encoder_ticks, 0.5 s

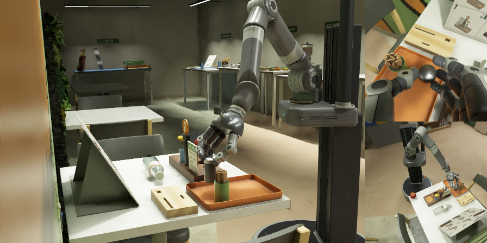R joints -31 35 25 117 54 -23 44, 483 512 849, 48 48 -73, 71 -70 0, 32, tips 0 -26 175, 30 21 177, 0 30 179, -30 21 177. Torso joints 679. Base. Camera 482 1779 1214, 7 -98 -18, -100 -7 -3
1696,2450,2335,3375,2665,1783,2550,32,0,-26,175,30,21,177,0,30,179,-30,21,177,679,0,0,2048

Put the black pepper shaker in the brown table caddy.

1826,2370,2400,3441,2535,1870,2547,18,0,-23,175,30,23,178,0,21,176,-30,22,177,679,0,0,2048
